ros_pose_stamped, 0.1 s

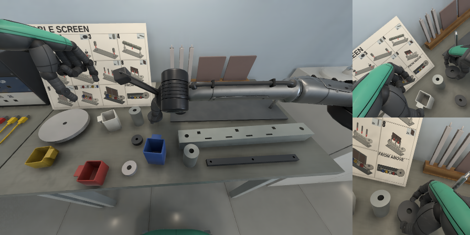R 542 74 49, 5 37 -93, 99 -14 0, 29, tips 15 16 124, 15 77 125, 6 44 63, -10 43 56, -22 42 51. L 500 221 192, -2 -14 -99, -99 17 -1, 43, tips 15 -7 124, 15 -87 125, 6 -43 74, -10 -41 66, -21 -39 60. Base. Head 0 26. Camera 253 0 350, 67 0 -74, 0 -100 0
right_pose: {position: {x: 0.5421, y: 0.0744, z: 0.0494}, orientation: {x: -0.740, y: -0.644, z: -0.144, w: 0.128}}
right_gripper: {position: 0.0295}
right_thumb: {thumb_x: 0.0150, thumb_y: 0.0161, thumb_z: 0.1243}
right_index: {index_x: 0.0147, index_y: 0.0766, index_z: 0.1251}
right_middle: {middle_x: 0.0062, middle_y: 0.0445, middle_z: 0.0630}
right_ring: {ring_x: -0.0101, ring_y: 0.0429, ring_z: 0.0559}
right_little: {little_x: -0.0218, little_y: 0.0416, little_z: 0.0509}
left_pose: {position: {x: 0.4998, y: 0.2208, z: 0.1923}, orientation: {x: 0.643, y: -0.763, z: 0.048, w: 0.052}}
left_gripper: {position: 0.0433}
left_thumb: {thumb_x: 0.0149, thumb_y: -0.0067, thumb_z: 0.1240}
left_index: {index_x: 0.0150, index_y: -0.0866, index_z: 0.1252}
left_middle: {middle_x: 0.0061, middle_y: -0.0434, middle_z: 0.0743}
left_ring: {ring_x: -0.0097, ring_y: -0.0405, ring_z: 0.0663}
left_little: {little_x: -0.0209, little_y: -0.0394, little_z: 0.0596}
base: {forward: 0.0000, left: 0.0000, turn_left: 0.000}
head: {pan: -0.001, tilt: 0.454}

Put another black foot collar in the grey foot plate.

right_pose: {position: {x: 0.5361, y: 0.0698, z: 0.0856}, orientation: {x: -0.740, y: -0.645, z: -0.143, w: 0.128}}
right_gripper: {position: 0.0143}
right_thumb: {thumb_x: 0.0156, thumb_y: 0.0288, thumb_z: 0.1224}
right_index: {index_x: 0.0159, index_y: 0.0640, index_z: 0.1232}
right_middle: {middle_x: 0.0062, middle_y: 0.0446, middle_z: 0.0630}
right_ring: {ring_x: -0.0102, ring_y: 0.0432, ring_z: 0.0557}
right_little: {little_x: -0.0212, little_y: 0.0408, little_z: 0.0515}
left_pose: {position: {x: 0.4997, y: 0.2207, z: 0.1922}, orientation: {x: 0.643, y: -0.763, z: 0.048, w: 0.052}}
left_gripper: {position: 0.0428}
left_thumb: {thumb_x: 0.0155, thumb_y: -0.0072, thumb_z: 0.1241}
left_index: {index_x: 0.0150, index_y: -0.0868, index_z: 0.1252}
left_middle: {middle_x: 0.0061, middle_y: -0.0427, middle_z: 0.0740}
left_little: {little_x: -0.0212, little_y: -0.0395, little_z: 0.0593}
